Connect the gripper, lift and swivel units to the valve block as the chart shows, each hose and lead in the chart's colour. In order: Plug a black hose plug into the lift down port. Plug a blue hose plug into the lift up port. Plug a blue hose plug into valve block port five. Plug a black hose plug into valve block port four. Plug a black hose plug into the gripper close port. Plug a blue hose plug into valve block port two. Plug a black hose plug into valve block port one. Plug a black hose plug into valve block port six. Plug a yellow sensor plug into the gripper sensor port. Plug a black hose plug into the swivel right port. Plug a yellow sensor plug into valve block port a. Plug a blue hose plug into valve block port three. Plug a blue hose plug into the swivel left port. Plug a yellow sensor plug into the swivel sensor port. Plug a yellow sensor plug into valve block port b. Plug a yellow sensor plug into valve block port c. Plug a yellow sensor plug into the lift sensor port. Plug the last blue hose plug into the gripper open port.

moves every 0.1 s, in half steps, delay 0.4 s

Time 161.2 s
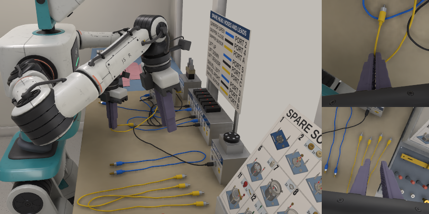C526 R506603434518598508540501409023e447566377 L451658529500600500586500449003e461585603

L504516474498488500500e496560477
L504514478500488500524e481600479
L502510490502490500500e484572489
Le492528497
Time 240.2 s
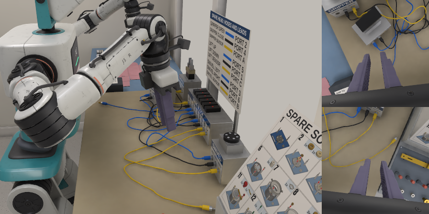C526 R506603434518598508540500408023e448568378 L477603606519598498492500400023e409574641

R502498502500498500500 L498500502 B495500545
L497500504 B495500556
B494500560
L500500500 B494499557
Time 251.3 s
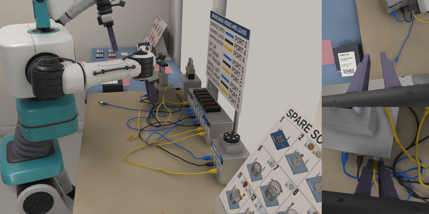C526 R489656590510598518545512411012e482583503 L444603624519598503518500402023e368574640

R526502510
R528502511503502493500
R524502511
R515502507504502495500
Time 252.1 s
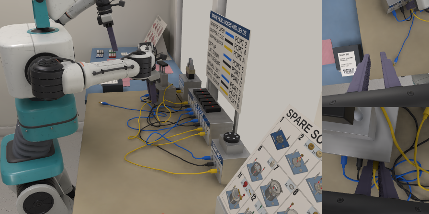C526 R490656591511598517545511411012e481583504 L443603623519598503518500402023e368574640

hold
hold
R500500500500500500500
hold
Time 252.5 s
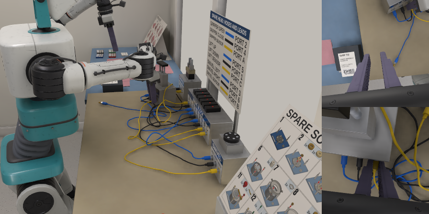C526 R490656591511598519544512411012e483583503 L444603624519598503518500402023e369574640

hold
hold
R498500499500500500511
hold
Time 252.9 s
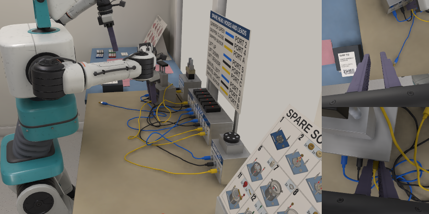C526 R490656591511598519544512411012e482584503 L444603624519598503518500402023e368574640

hold
hold
hold
hold
hold
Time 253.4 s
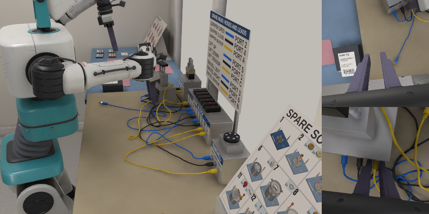C526 R490656591511598519544512411023e483584503 L444603624519598503518500402023e368574640

hold
R503500499497500501500
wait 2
R495476496
R493456486
R495454454
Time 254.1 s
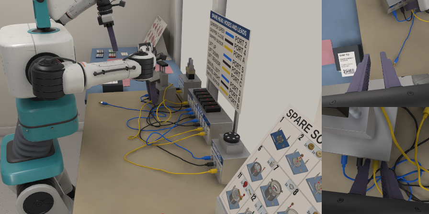C526 R490656590511598518544512411023e482583503 L444603624519598503518500402023e368574640

R500462423498498499500
R510464406498496499500e554474415
R517462400496494498500e548472410 Le498498499
R522462398496494500500e539476410
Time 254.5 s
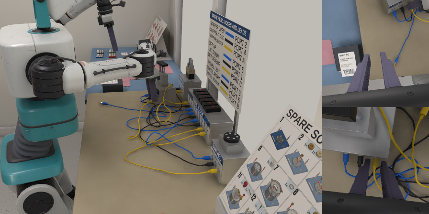C526 R490651589511598518544511411023e484581502 L444603624519598503518500402023e368574640

R525464397496494500500e531478407 Le504504500
R525462397496496500500
R523464396496496500500
R524462399496494498500
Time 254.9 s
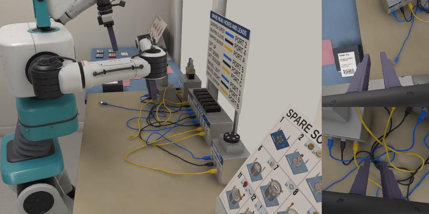C526 R491642570512598518547510412023e495575484 L444603624519598503518500402023e368574640

R524462399496494498500
R524462399496496500500e496478408
R524462399496496500500
R525462397496494498500
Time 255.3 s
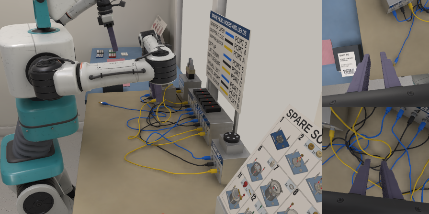C526 R496634548512598517550508414023e500571463 L444603624519598503518500402023e369574640

R525462397496494498500
R524462399496496498500
R524462399496496500500
R524462399496494500500
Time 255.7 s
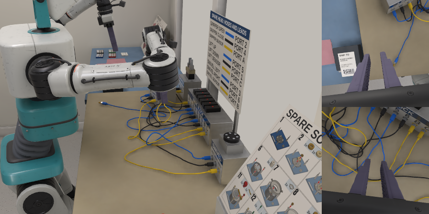C526 R502626526513598516554506416023e500568441 L444603624519598503518499402023e369574640

R524462399496494498500
R523462396495496498500e453494426
R524462399496496498500
R524464403496496498500
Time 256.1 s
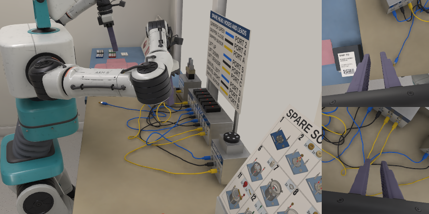C526 R507617504514598515557504418023e494567421 L444603624519598503518499402023e369574640

R521466411496496498500
R516474430496496498500
R511482452
R506492476
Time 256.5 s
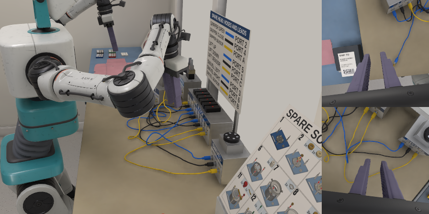C526 R512609482515598513560502420023e483567404 L444603624519598503518499402023e369574640

hold
hold
R500500500
B500500499
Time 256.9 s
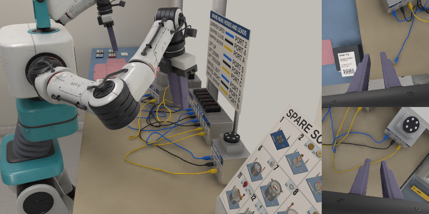C526 R516603466516598513562500422023e476569396 L444603624519598503518500402023e369574640

B501500489
B502500472
R501500498 L503500499 B503500456
L503500497 B504500451
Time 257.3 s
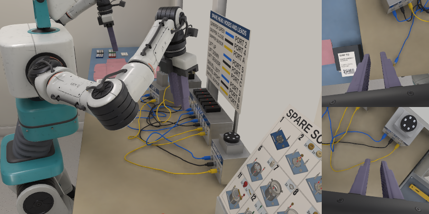C526 R516603465516598512562500422023e476569396 L444603624519598503518500402023e369574640

B504500456
B502500470
hold
R499500502 L495500503
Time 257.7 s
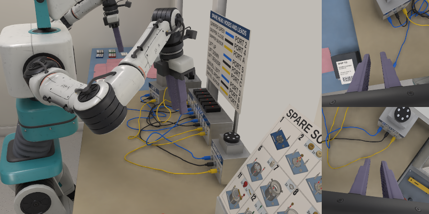C526 R513603453517598510554499416023e464569387 L456603618519598501508500400023e386574642

L497500503
hold
hold
hold
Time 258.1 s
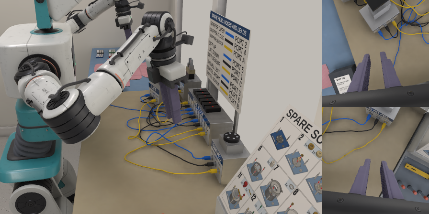C526 R509603444518598509548500412023e458569383 L466603613519598500501500400023e394574642

hold
L498504499500508500500
L495508497500518500500
L491512495500528500500
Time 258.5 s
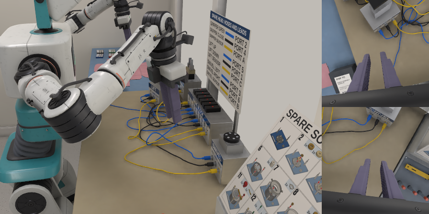C526 R510603445517598509548500412023e459569383 L465603613519598500501500400023e393574642

L487514494500534500504
L487516494500536500500
L487516494500538500500
L487516494500538500500
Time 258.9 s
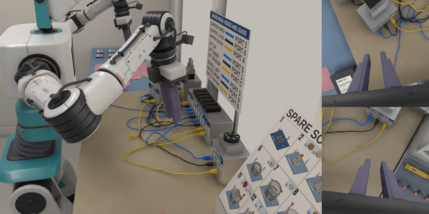C526 R510603445517598509548500412023e459569383 L464604613519598498492500400023e392575642

L487516494500538500500
L487518494501538502500
L487516493502538501500
L487516494500538500500
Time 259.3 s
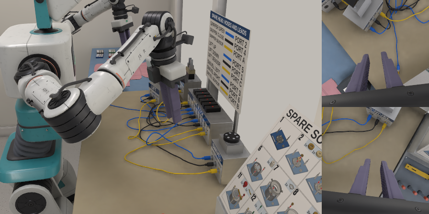C526 R510603445517598509548500412023e459569383 L461608612518598493464500407027e388576642

L486516496500536500500
L486516496500536500500
L487516494499538502500
L487516494499538502500
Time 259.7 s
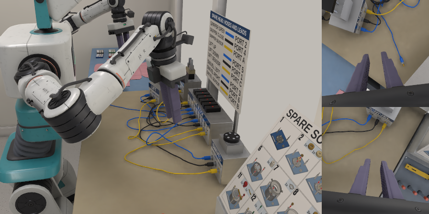C526 R510603445517598509548500412023e459569383 L458611610515598489439500421027e385577642

L487518494500538500500
L487516494500538500500
L485516494500538500500
L485516494500536500500
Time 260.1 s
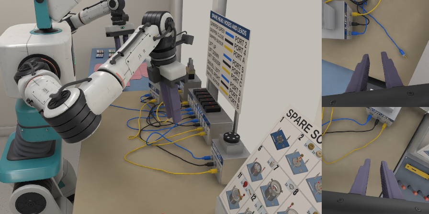C526 R510603445517598509548500412023e459569383 L456615609510598485419500441027e383577642

L487516494500536500500
L487516494500538500500
L487518494502538501500
L487516494502538501500
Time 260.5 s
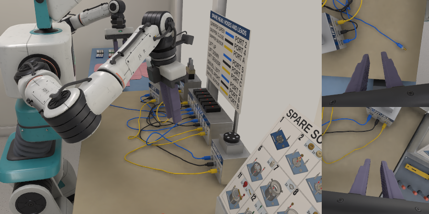C526 R510603445517598509548500412023e459569383 L452619608505598483405500470027e381578642

L487516494500538500500
L487516494500538500500
L487516494500536500500
L487516494500536500500
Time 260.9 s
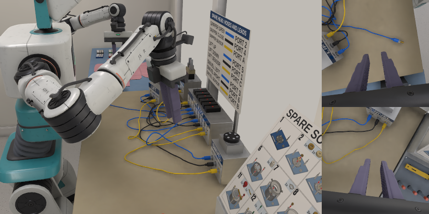C526 R510603445517598509548500412023e459569383 L450622607501598483400500495027e381579642

L487518494500538500500
L487516494500538500500
L486516496500538500500
L486516496500538500500
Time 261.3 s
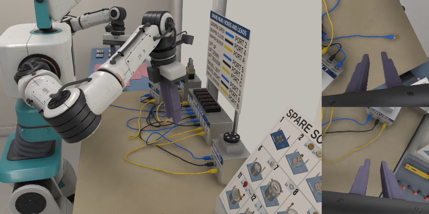C526 R510603445517598509548500412023e459569383 L446626606495598483404500527027e382579642

L487516494500538500500e499496502
L487516494501536498500
L486516496501536498500
L486516496500538500500
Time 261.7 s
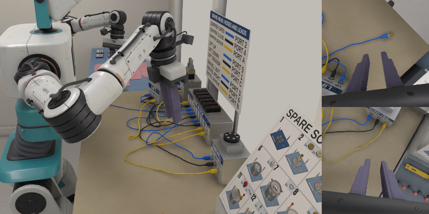C526 R510603445517598509548500412023e459569383 L443630604490598485416500554027e382580642

L487516494500538500500
L487518494500538500500
L487516494500538500500
L487516494500536500500
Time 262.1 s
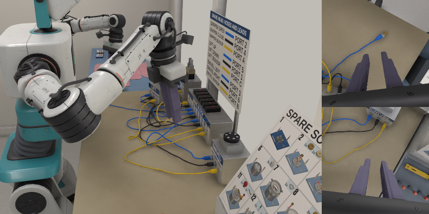C526 R510603445517598509548499412023e459569383 L441633604488599488432500573027e381580642

L487516494500536500500
L486516496500538500500
L487516494500538500500
L487518494500538500500
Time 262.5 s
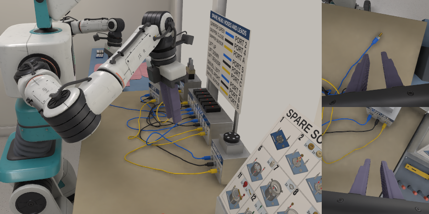C526 R510603445517598509548500412023e459569383 L438637602485599492456500590027e382581642

L487518494501538498500
L487518494501536498500
L486520496500536500500
L488520497500536500500
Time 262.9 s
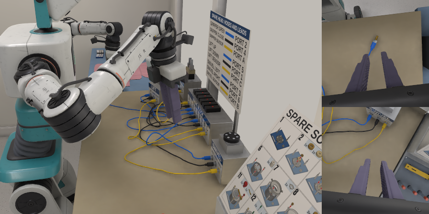C526 R510603445517598509548500412023e459569383 L435640601484599497484500599027e382581642

L491520495500530500500
L493512496500518500500
hold
L500500500
